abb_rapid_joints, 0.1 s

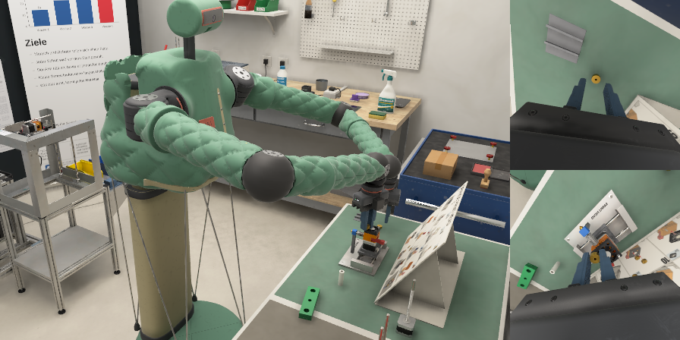R joints 91 22 -105 102 -92 76 -71, 712 64 134, 0 0 -100, 48 88 0, 17. L joints 58 54 -73 110 -110 87 153, 702 285 47, 0 0 -100, 99 16 0, 34. Torso joints 771. Base. Camera 1040 -1224 900, -46 79 -41, 86 51 1
T_ROB_R: MoveAbsJ [91.3,21.9,-104.6,102.5,-92.2,75.7,-70.5], vmax, fine, tool0;
T_ROB_R: g_MoveTo 16.9;
T_ROB_L: MoveAbsJ [58.1,54.5,-72.9,110.3,-110.4,87.2,152.7], vmax, fine, tool0;
T_ROB_L: g_MoveTo 33.5;
Set_torso [770.7];
Set_base [0.0,0.0,0.0];

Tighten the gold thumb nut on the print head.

T_ROB_R: MoveAbsJ [90.7,22.1,-103.9,102.5,-92.6,76.2,-42.8], vmax, fine, tool0;
T_ROB_R: g_MoveTo 11.1;
